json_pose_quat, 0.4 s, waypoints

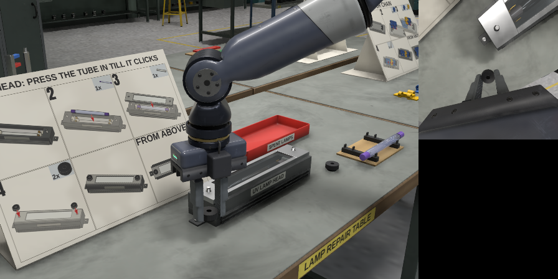R 597 15 917, 0 0 -100, -86 -51 0, 28. Base. Camera 548 700 1316, 7 -93 -37, -100 -7 0
{"arm": {"position": [0.597, 0.015, 0.917], "rotation": [0.000, 0.870, -0.494, -0.002], "gripper": 0.028}, "base": [0.000, 0.000, 0.000]}

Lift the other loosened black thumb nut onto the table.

{"arm": {"position": [0.596, 0.016, 0.878], "rotation": [0.000, 0.815, -0.580, 0.000], "gripper": 0.000}}
